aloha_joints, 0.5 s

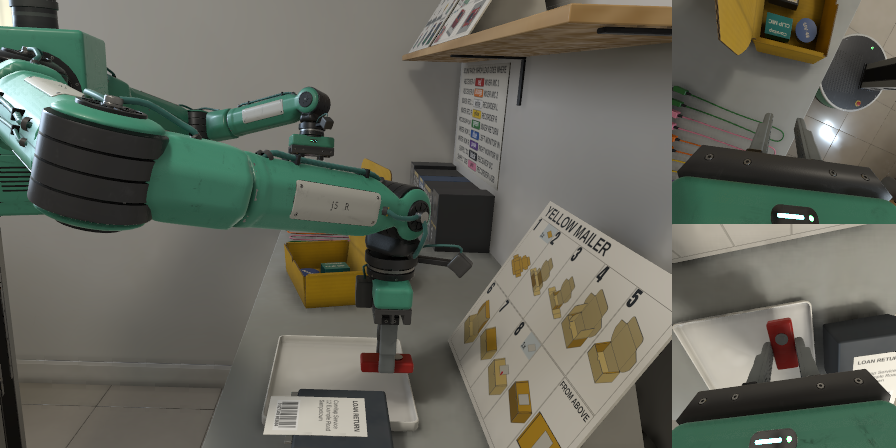R joints 76 71 -90 97 84 -77 42, 546 -479 83, 0 0 -100, -26 -96 0, 31. L joints 64 46 -56 94 88 -99 -47, 607 256 186, -9 -26 -96, -100 1 9, 30. Torso joints 652. Base. Camera 278 -1143 457, 27 93 -25, 96 -27 3
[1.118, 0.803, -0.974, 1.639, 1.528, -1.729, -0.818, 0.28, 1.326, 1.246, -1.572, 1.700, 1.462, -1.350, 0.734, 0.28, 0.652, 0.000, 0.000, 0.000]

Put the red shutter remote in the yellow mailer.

[1.118, 0.803, -0.974, 1.638, 1.528, -1.729, -0.819, 0.28, 1.334, 1.214, -1.554, 1.754, 1.455, -1.377, 0.800, 0.19, 0.652, 0.000, 0.000, 0.000]
